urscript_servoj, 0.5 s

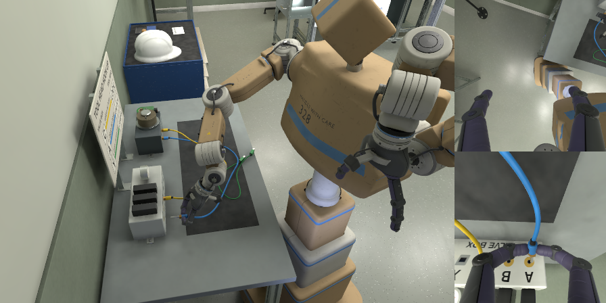R joints 71 3 -96 65 -66 -45 73, 516 -129 47, 51 -16 -85, 31 95 0, 8, tips 0 -9 130, 0 15 130. L joints -4 147 44 114 -84 63 -126, 256 320 473, 0 0 -100, 0 -100 0, 126, tips 0 75 146, 0 -74 147. Torso joints 621. Base. Camera 696 582 975, -34 -67 -66, -89 46 -1
servoj([1.2386, 0.0610, -1.6819, 1.1283, -1.1441, -0.7915, 1.2818]) # right
rq_move(239) # right
set_thumb([0.000, -0.009, 0.130]) # right
set_index([0.000, 0.015, 0.130]) # right
servoj([-0.0646, 2.5572, 0.7628, 1.9961, -1.4641, 1.1055, -2.1923]) # left
rq_move(0) # left
set_thumb([0.000, 0.075, 0.146]) # left
set_index([0.000, -0.074, 0.147]) # left
set_torso([0.621])
set_base([0.000, 0.000, 0.0000])

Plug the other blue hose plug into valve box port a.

servoj([1.2504, 0.0486, -1.6612, 1.0526, -1.1483, -0.7229, 1.2340]) # right
rq_move(255) # right
set_thumb([0.000, -0.001, 0.125]) # right
set_index([0.000, 0.003, 0.124]) # right
